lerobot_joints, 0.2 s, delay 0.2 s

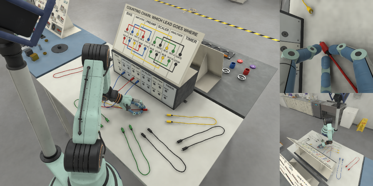R joints -41 46 115 -82 63 -15, 433 126 16, 53 -65 -54, -34 42 -84, 17, tips 0 -19 147, 14 6 145, -14 6 145. Torso joints 280. Base. Camera -130 -355 925, 52 46 -72, 66 -75 0
{"j1.pos": -40.5, "j2.pos": 45.7, "j3.pos": 115.1, "j4.pos": -82.1, "j5.pos": 63.1, "j6.pos": -14.9, "grip.pos": 12, "thumb_x.pos": 0.0, "thumb_y.pos": -19.2, "thumb_z.pos": 146.7, "index_x.pos": 13.8, "index_y.pos": 6.0, "index_z.pos": 144.8, "middle_x.pos": -13.6, "middle_y.pos": 6.2, "middle_z.pos": 145.0, "t1.pos": 280.0, "forward.pos": 0.0, "left.pos": 0.0, "turn_left.pos": 0.0}

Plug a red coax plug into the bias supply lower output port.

{"j1.pos": -40.5, "j2.pos": 45.9, "j3.pos": 115.0, "j4.pos": -82.3, "j5.pos": 63.1, "j6.pos": -14.7, "grip.pos": 0, "thumb_x.pos": 0.0, "thumb_y.pos": -19.3, "thumb_z.pos": 146.7, "index_x.pos": -2.3, "index_y.pos": 0.2, "index_z.pos": 136.6, "middle_x.pos": 2.6, "middle_y.pos": 0.3, "middle_z.pos": 136.8, "t1.pos": 279.9, "forward.pos": 0.2, "left.pos": 0.0, "turn_left.pos": 0.0}
